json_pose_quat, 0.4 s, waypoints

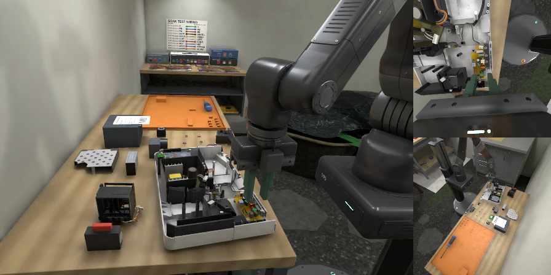R 429 120 76, 0 0 -100, -98 -19 0, 24. Camera 566 523 379, -7 -91 -41, -100 6 5
{"arm": {"position": [0.429, 0.120, 0.076], "rotation": [0.002, 0.772, -0.636, -0.001], "gripper": 0.024}}

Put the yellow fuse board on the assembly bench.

{"arm": {"position": [0.425, 0.113, 0.048], "rotation": [0.000, 0.772, -0.635, -0.002]}}
